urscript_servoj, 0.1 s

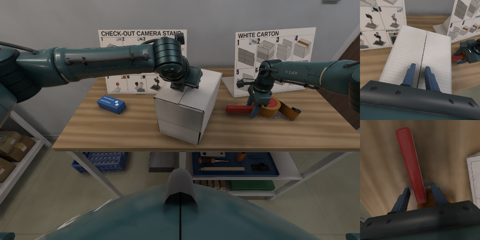R joints 91 29 -125 47 -64 66 103, 602 -325 872, 0 0 -100, 100 -1 0, 52. L joints 91 21 -90 101 53 -68 65, 547 -27 1054, 62 -26 -74, -39 -92 0, 24. Torso joints 429. Base. Head 0 48. Camera 107 0 1355, 67 0 -74, 0 -100 0
servoj([1.5811, 0.5084, -2.1864, 0.8247, -1.1210, 1.1451, 1.7993]) # right
rq_move(133) # right
servoj([1.5833, 0.3590, -1.5753, 1.7552, 0.9311, -1.1950, 1.1300]) # left
rq_move(199) # left
set_torso([0.429])
set_base([0.000, 0.000, 0.0000])
set_head([0.0017, 0.8386])

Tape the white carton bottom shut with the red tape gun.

servoj([1.5731, 0.5028, -2.1841, 0.8111, -1.1197, 1.1439, 1.7926]) # right
servoj([1.5774, 0.3570, -1.5793, 1.7469, 0.9349, -1.1902, 1.1258]) # left
